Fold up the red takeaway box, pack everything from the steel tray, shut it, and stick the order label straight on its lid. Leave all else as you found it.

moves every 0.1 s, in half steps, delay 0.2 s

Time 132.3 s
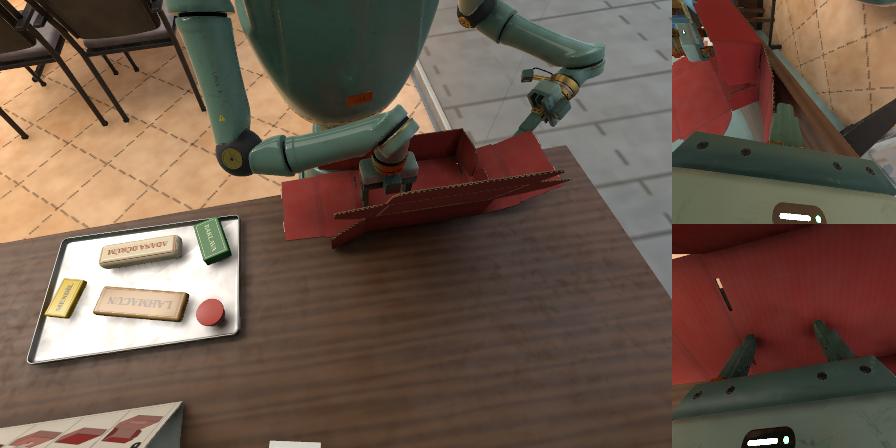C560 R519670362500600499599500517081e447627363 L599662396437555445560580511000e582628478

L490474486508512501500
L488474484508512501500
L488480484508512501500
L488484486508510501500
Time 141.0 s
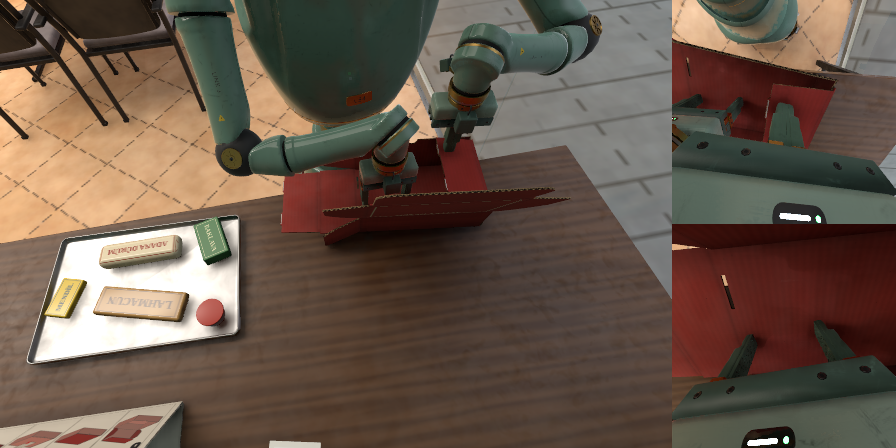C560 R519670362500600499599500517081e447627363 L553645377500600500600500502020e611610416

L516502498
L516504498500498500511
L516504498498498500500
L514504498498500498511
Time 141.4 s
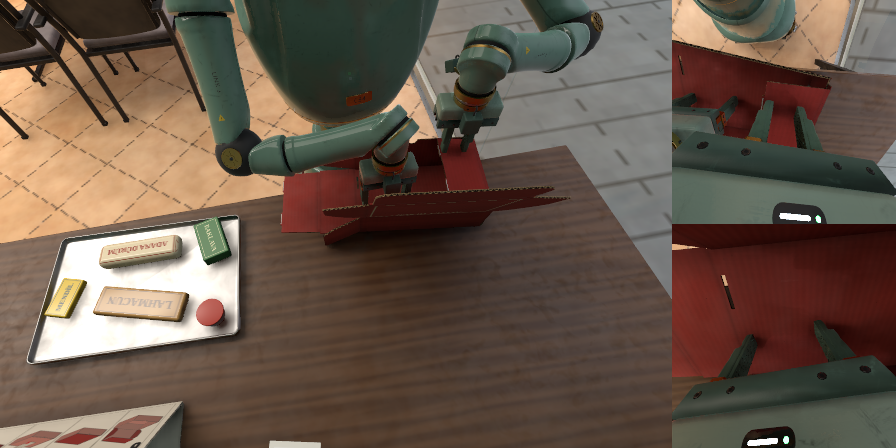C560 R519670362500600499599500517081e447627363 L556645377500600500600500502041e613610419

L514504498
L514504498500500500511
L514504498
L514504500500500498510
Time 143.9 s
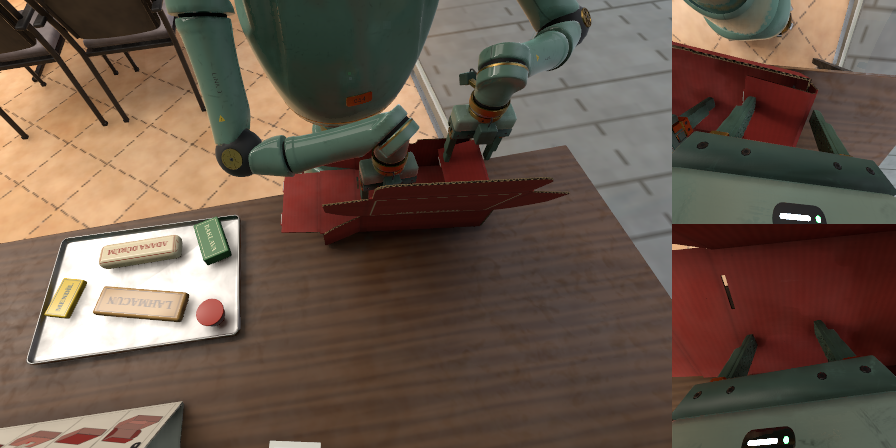C560 R519670362500600499599500517081e447627363 L564654377500600499600500502072e612615429

L498518498500500500500
L500518498500500500495
L502516500
L504516501500500498495e490512513
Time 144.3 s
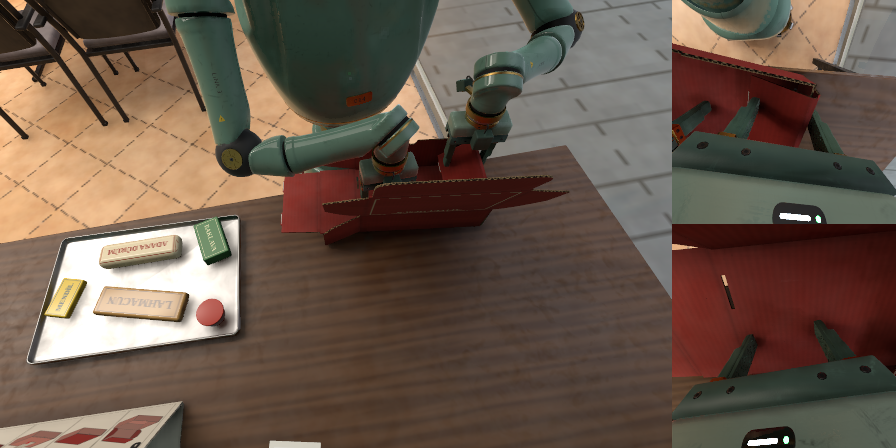C560 R519670362500600499599500517081e447627363 L563657377500600500600500502067e611616430

L506518499
L508516499500500500495
L506510499
L504504499498500500495
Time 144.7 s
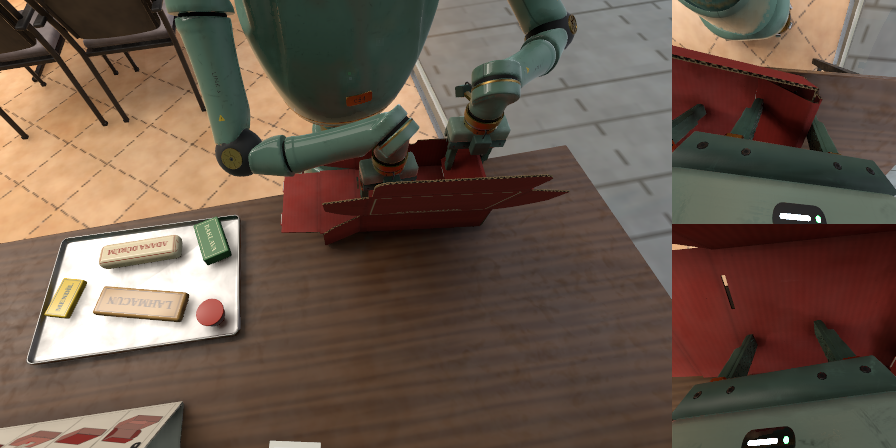C560 R519670362500600499599500517081e447627363 L564661377500600500600500502052e609619433

hold
L502500500500500498494
hold
L500500500500500500497
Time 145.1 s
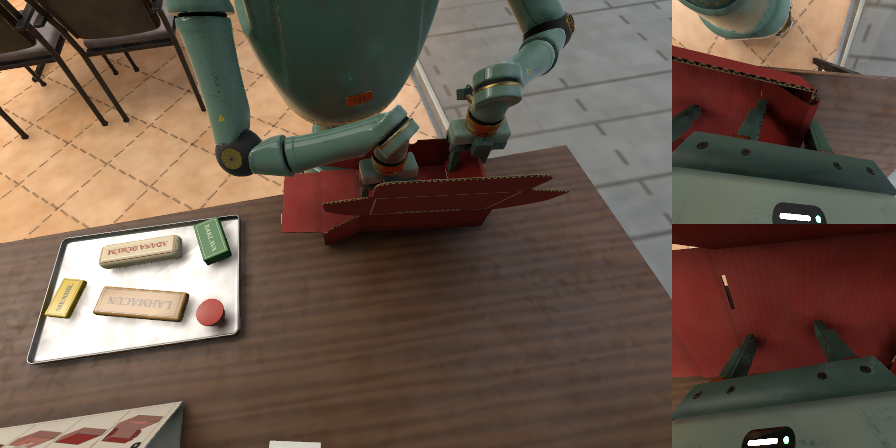C560 R519670362500600499599500517081e447627363 L565662377500600499600500502042e609619434

hold
hold
L502502498500500500495
L506504499
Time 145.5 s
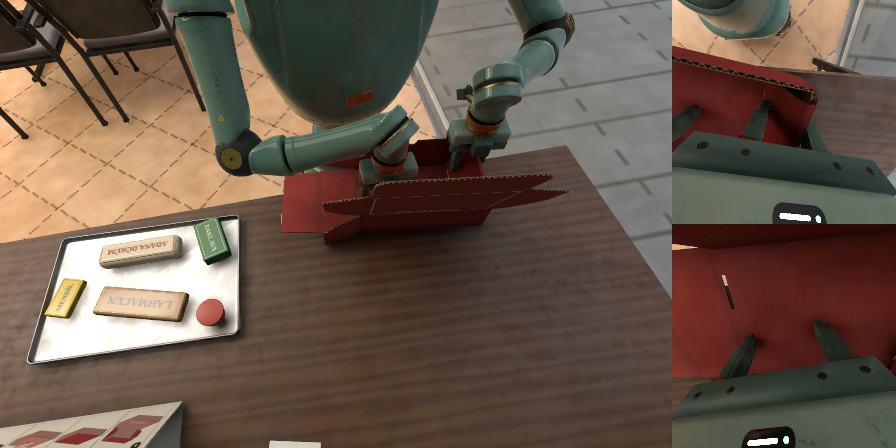C560 R519670362500600499599500517081e447627363 L565662377500600499600500502039e609619434

L506506499500500500495
L506506499
L506506499500500498495
L506506499
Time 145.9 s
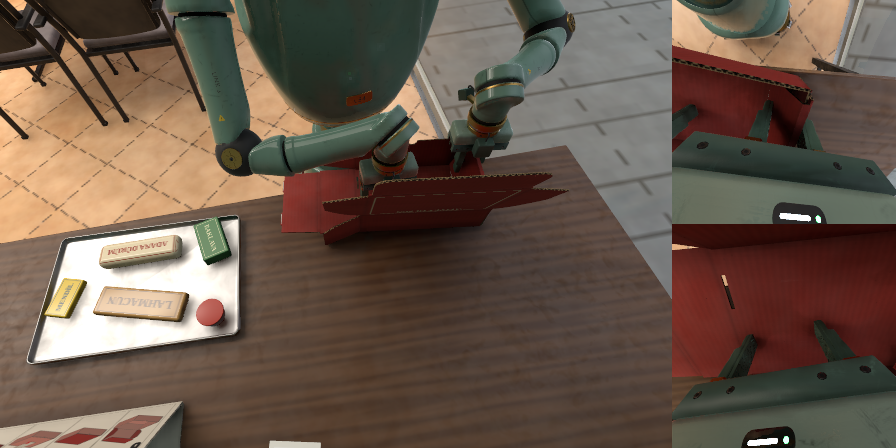C560 R519670362500600499599500517081e447627363 L566663377500600499600500502030e609619434

L506506499500500500495
L508504499
L508504499500500500495
L510504499
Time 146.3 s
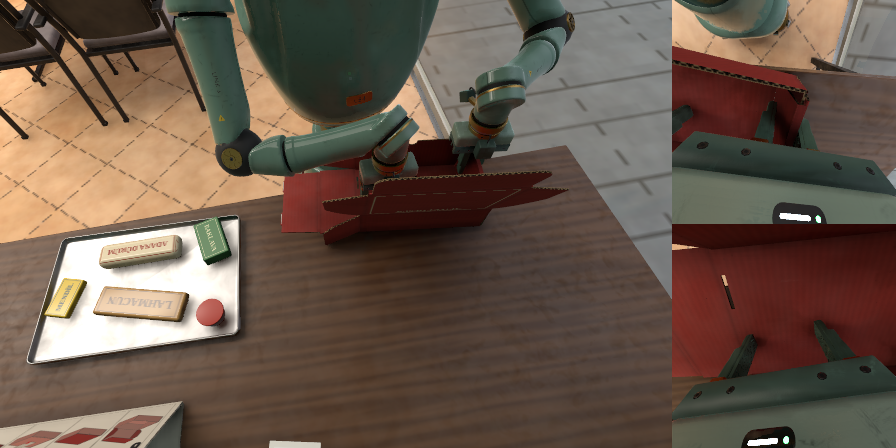C560 R519670362500600499599500517081e447627363 L567664377500600499600500502021e610619435

L510504501500500498495
hold
L508504501501500496495
hold
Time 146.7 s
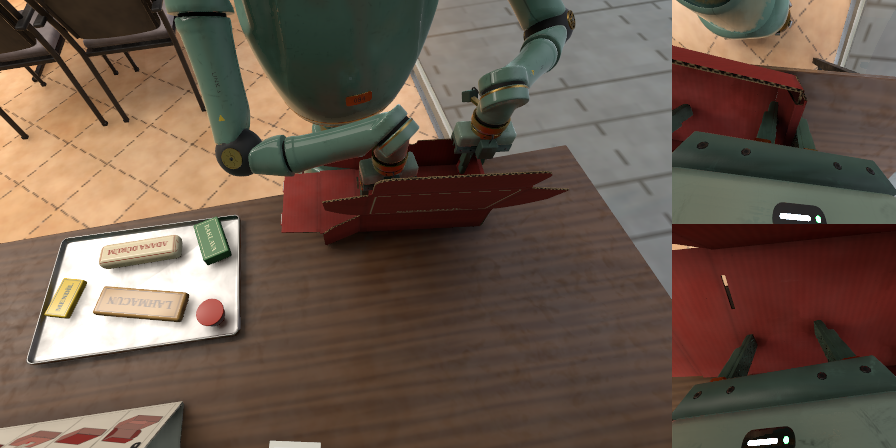C560 R519670362500600499599500517081e448627363 L568664377499600499600501502017e610618436

hold
L506506501501500496495
L506506501501500496495
L506504501501500496496
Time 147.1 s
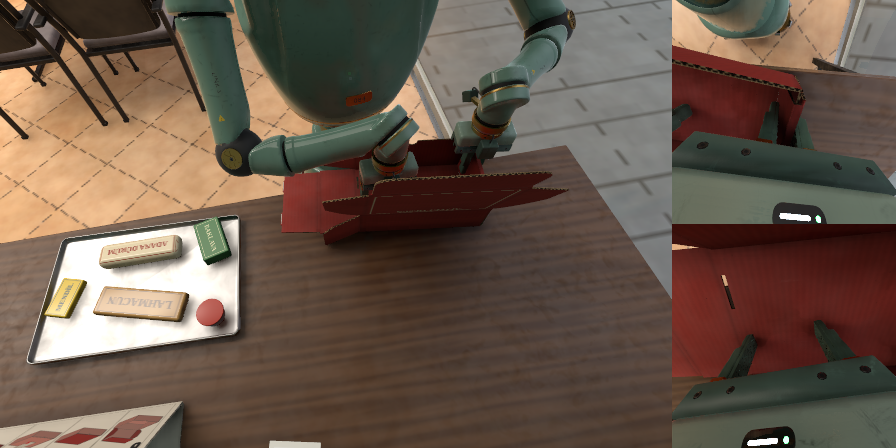C560 R519670362500600499599500517081e447627363 L568664377499600499600501502014e610618436

hold
L504504501500500498496
hold
L502504500500500498497
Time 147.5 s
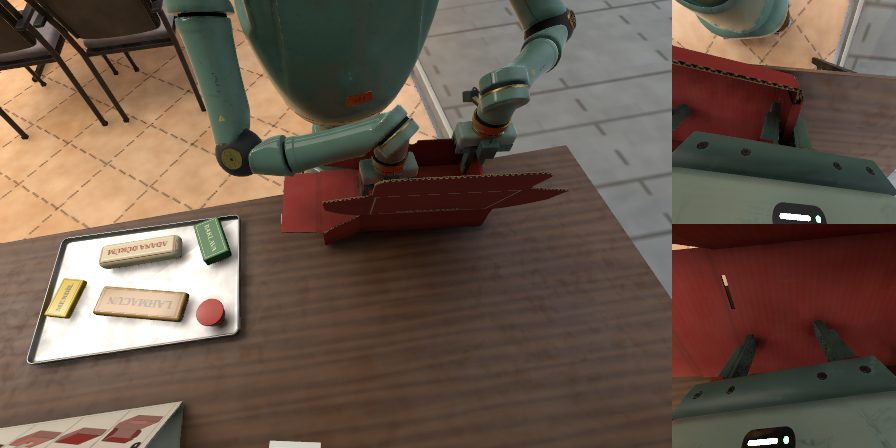C560 R519670362500600499599500517081e447627363 L568664377500600499600500502009e610618436

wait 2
L500506500
L500508500
L500510500
hold
L500512500
L500514500
L500516500
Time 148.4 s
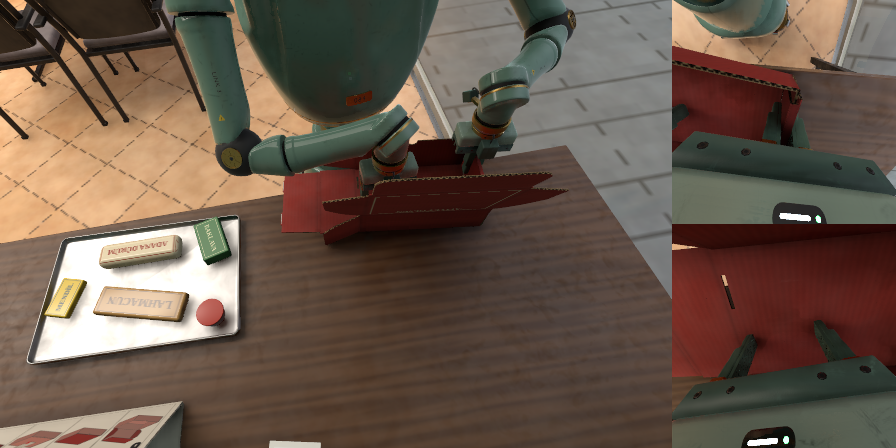C560 R519670362500600499599500517081e447627363 L568664377500600499600500502009e610618436

L500518500
L498520502
L498520502
R497518506 L498522502
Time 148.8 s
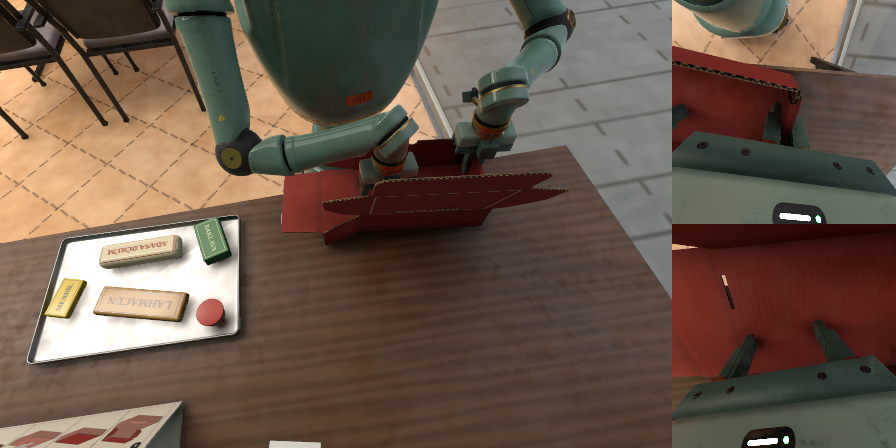C560 R519670362500600499599500517081e447627363 L568664377501600499600499502009e610618436

L498522502
L498522502502500500504
hold
hold
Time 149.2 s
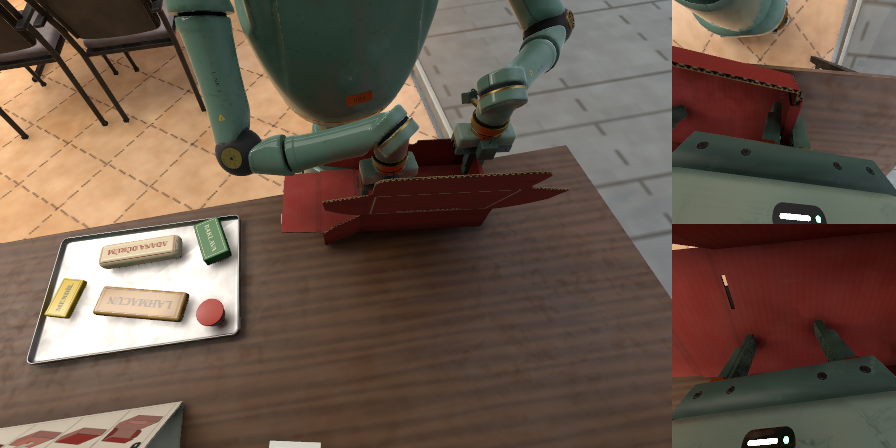C560 R519670362500600499599500517081e447627363 L568665377501600498600499502010e610619436

R497516504 L498516502
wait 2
L498516502504502501509
L498518502506500501500
L498516500508500501500
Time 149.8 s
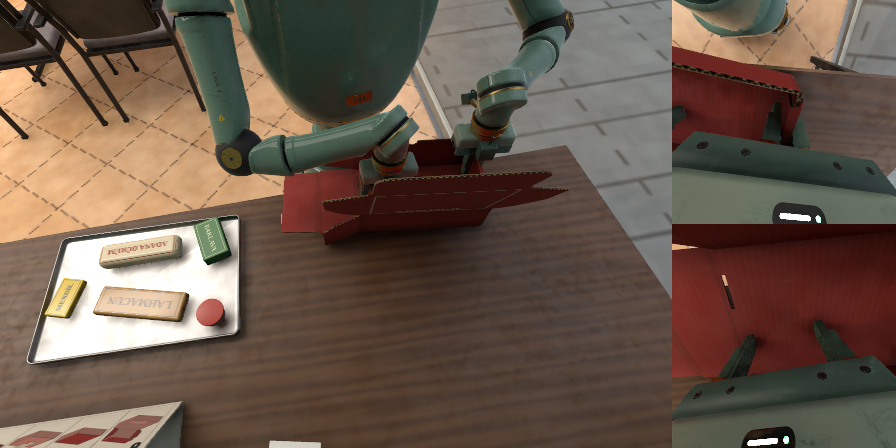C560 R519670362500600499598500517081e447627363 L568665377501600499600499502010e610619436

L498510500508500501500
L498512498508500501500
L498514498506500501500
L498514498506502501500
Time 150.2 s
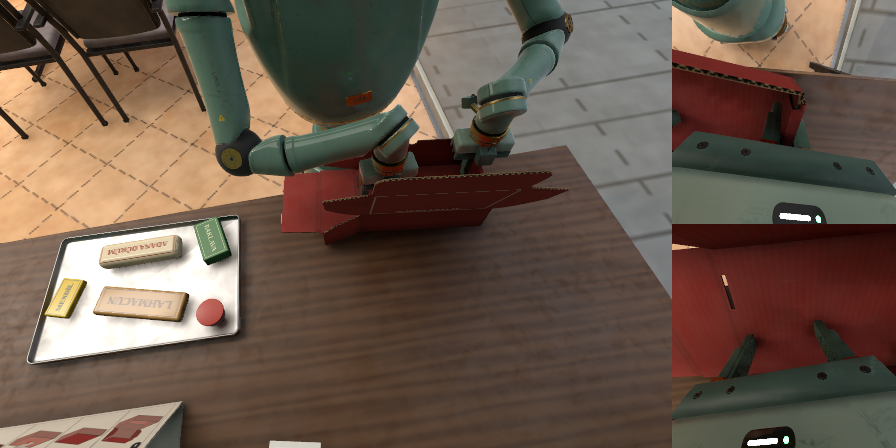C560 R519670362500600499598500517081e447627363 L568668377500600505600500502010e609619434

L498512500508500501500
L498512500508500499500
L498512498506500499500
L498514498506500501500
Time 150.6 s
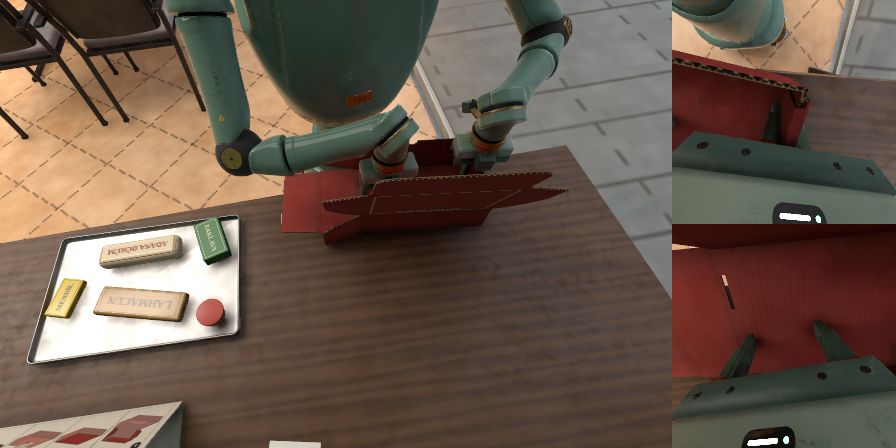C560 R519670362500600499598500517081e447627363 L568670377500600509600499502010e608620432

L498516500
R497518506 L498518500
L498520500
hold
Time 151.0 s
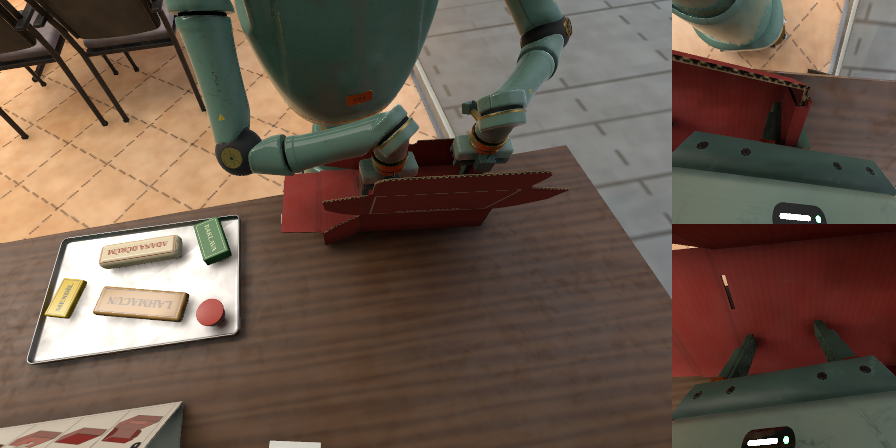C560 R519670362500600499598500517081e447626363 L568670377500600510600500502010e608620432

hold
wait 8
L500508498
L498512500506500499500
L498508500510500499500
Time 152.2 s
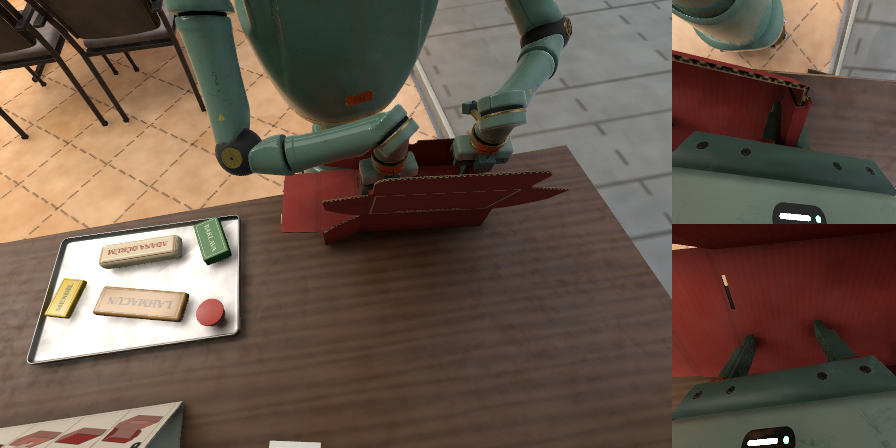C560 R519670362500600498598500517081e447627363 L568670377500600510600500502010e608620432

L500502502512500500500
L500494502514500500500
L500488502516500500500
R497516504 L500486500516500500500
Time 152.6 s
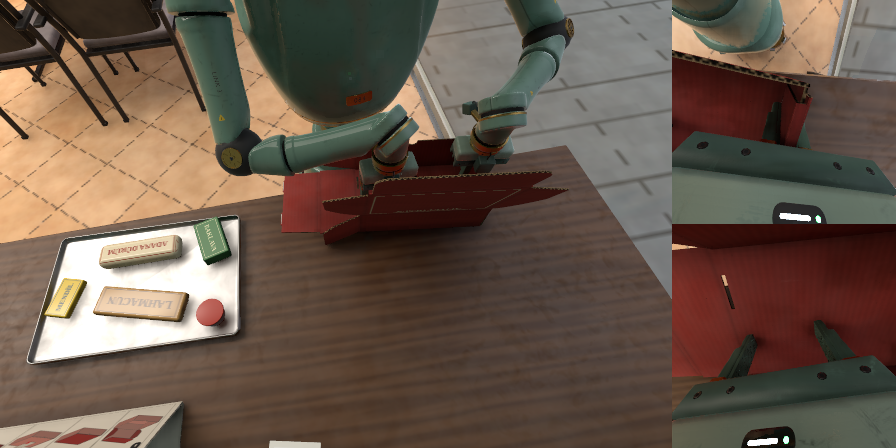C560 R519670362500600499598500517081e447627363 L568670377500599514600500502010e608619429

L498486498514500500500
L496486499514500500500
L498486500514500500500
L498486498514500500500
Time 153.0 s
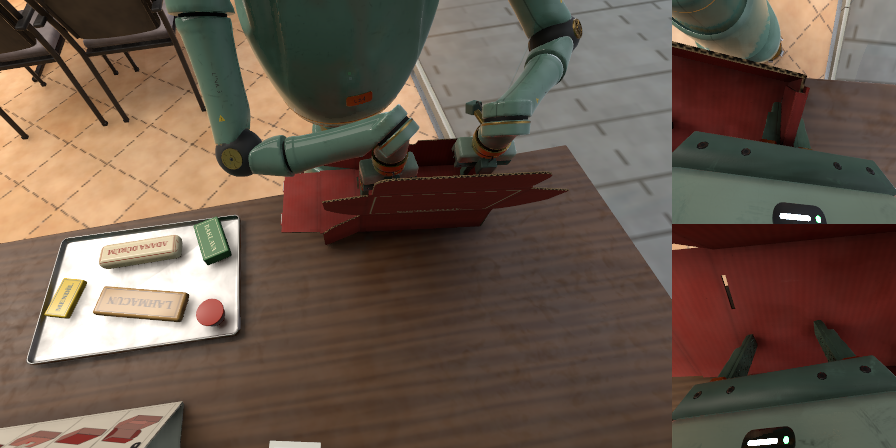C560 R519670362500600499599500517080e447627363 L568668378500597524600500502009e609616424

L498488498514500500500
L498490498512500502500
L498490498510500501500
L498492498508500499500
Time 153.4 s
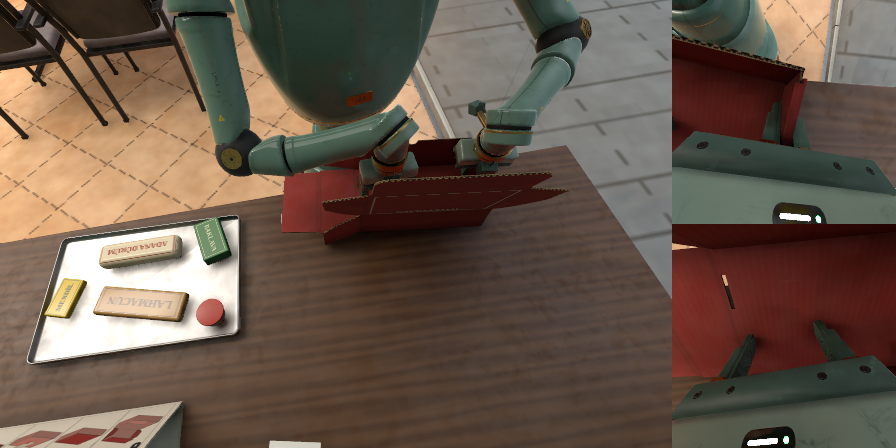C560 R519670362500600499599500517080e447627363 L568666378500594534600499502009e610613419

L498494498506500499500
hold
hold
hold
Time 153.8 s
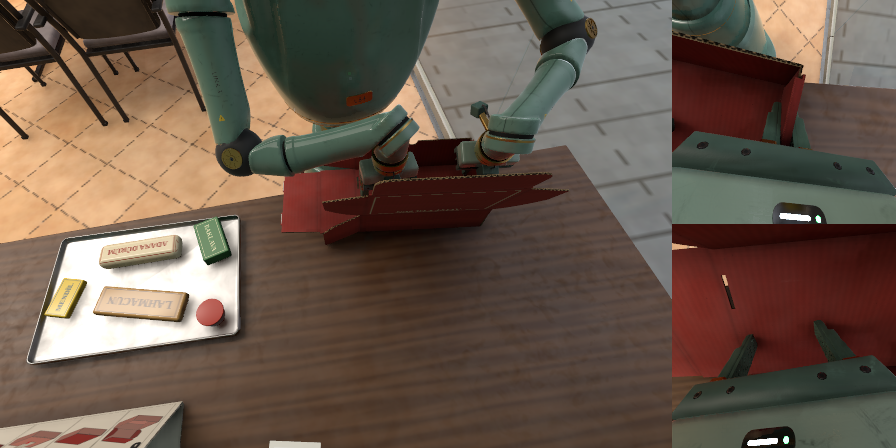C560 R519670362500600499598500517080e447627363 L568665378500592539600499502009e610612416

L498500498
L498506498
L498512498
L498514498
L498512500502500500500
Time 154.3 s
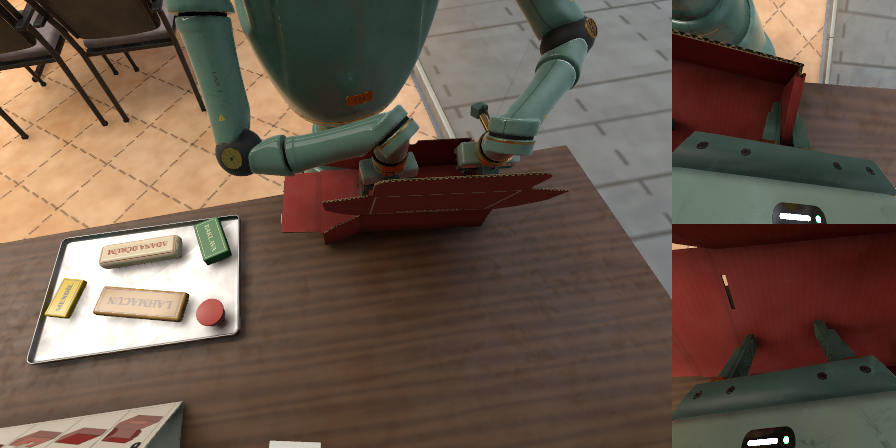C560 R519670362500600499598500517080e447626363 L568665378500592538600499502010e610612416

L498512502
hold
L498512502
hold
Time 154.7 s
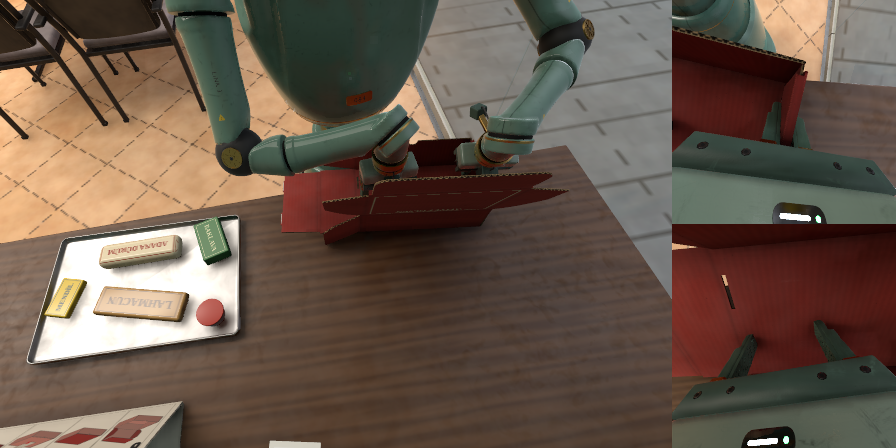C560 R519670362500600499598500517080e447626363 L568666378500593537600499502010e609613417

L498512502
L497514504
hold
hold
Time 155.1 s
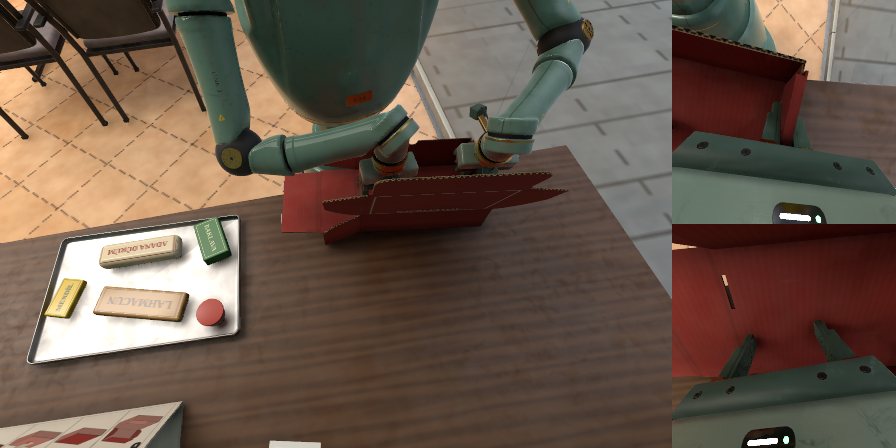C560 R519670362500600499598500517080e447627363 L568666377500593536600499502010e609613417

hold
L497514504
hold
hold
hold
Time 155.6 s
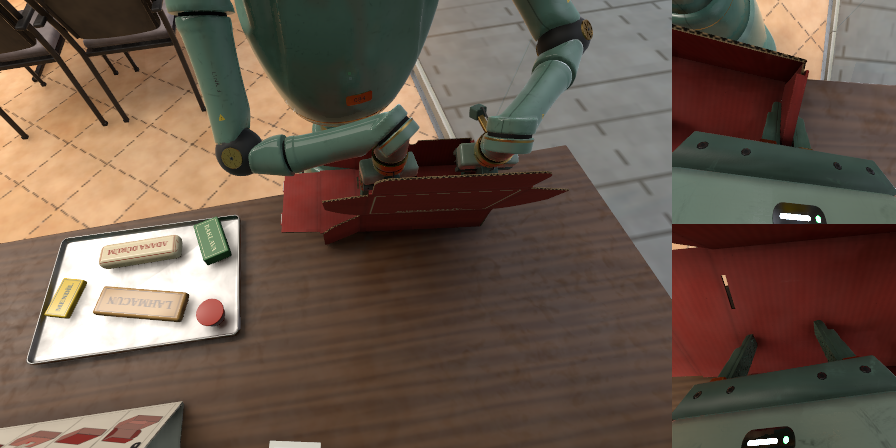C560 R519670362500600499598500517080e447627363 L568667377500594535600499502010e609613417

L497512504508500501492
hold
L497510504
hold
L497508504
hold
L497510504
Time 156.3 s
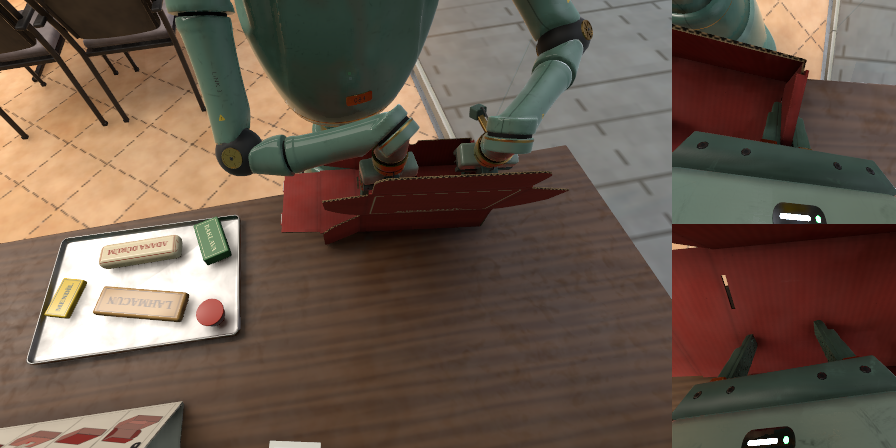C560 R519670362500600499598500517080e447627363 L568667377500594535600499502009e609613417

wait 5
R498504502502502500500
R497506504502506500503
R495502503502512500503
R493496503502516500488
R492488501501516496500
R488484500501514492472
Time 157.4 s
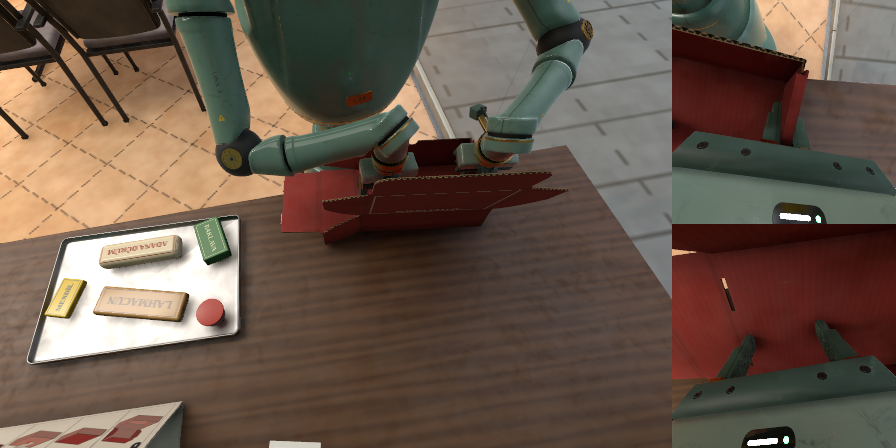C560 R518670362500600500599500511084e447627363 L568667377500594535600500502009e609613417

R474488500502510486500 L499508506
R462492498503504482488
R456492499501500478500 L499510506
R453492503499500478487
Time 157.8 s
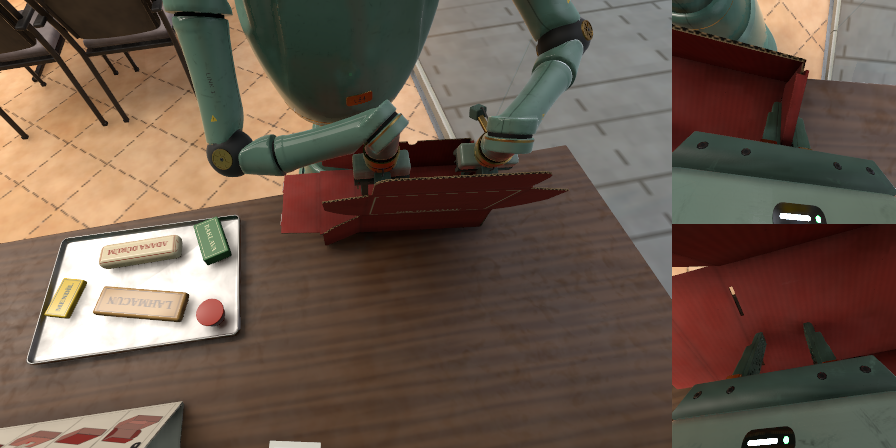C560 R514667363508600501600492502042e437627364 L568667377499594535600500502009e609613418

R451494503499500478500 L499510506510500499500
R447498500501500478488
R447498500502500476500
R450498497502500476493
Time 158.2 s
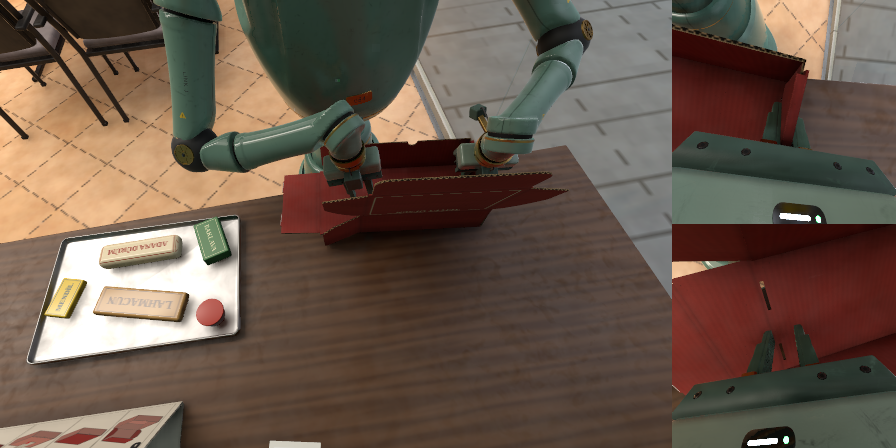C560 R503665363525597501597475502017e417626370 L568667377500594535600500502009e609613417

R453498491501500478500
R455500487499500478500
R456500483499500478500
R456502481502500476497
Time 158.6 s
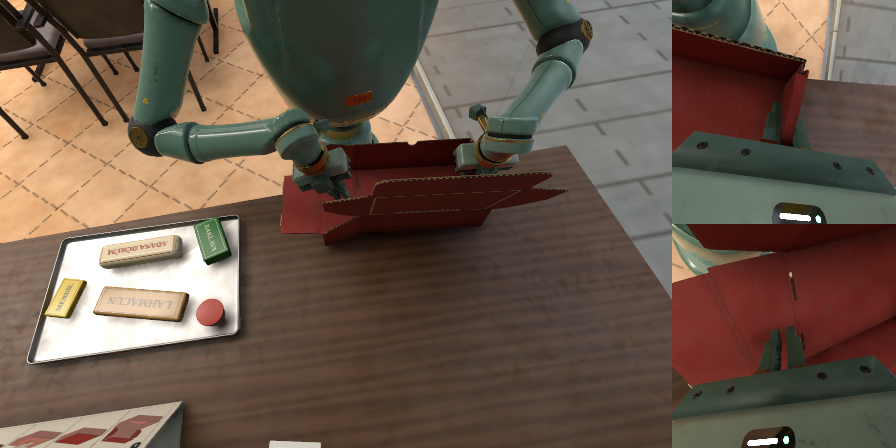C560 R493665362541591502591459502009e398620377 L568667377500594535600500502009e609613417

R457502479502500476500
R459502478499500478495e448454525
R465502477501500480500
R471502477501502482500
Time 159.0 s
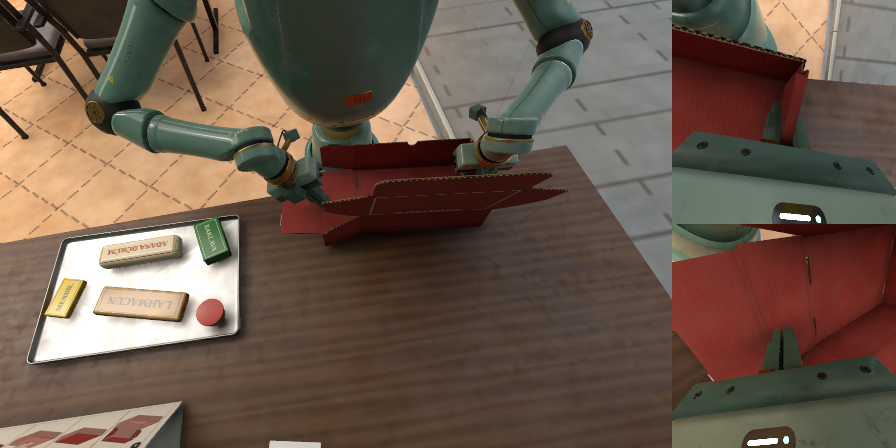C560 R483665358556583502583444502000e384609382 L568667377500594535600500502009e609613417

R479500481500502486500
R486500488499500490500
R493500493
hold
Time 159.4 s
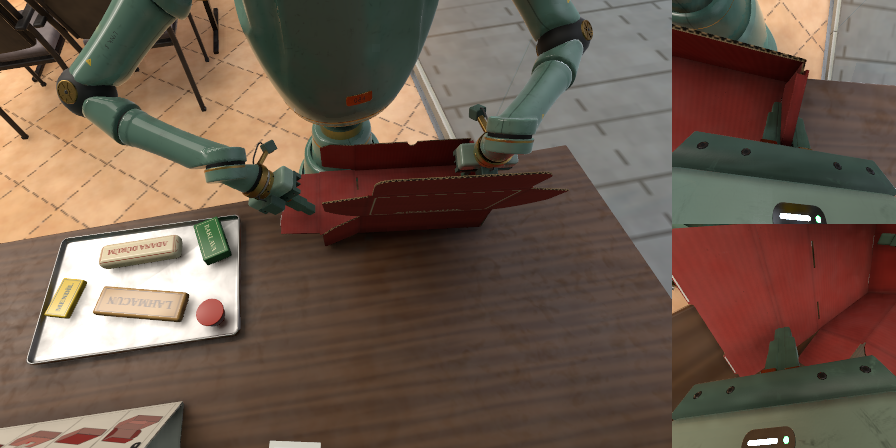C560 R477665353566575502575434501000e379603383 L568667377500593535600500502009e609613417

hold
R499500494
R498500488
R497502479
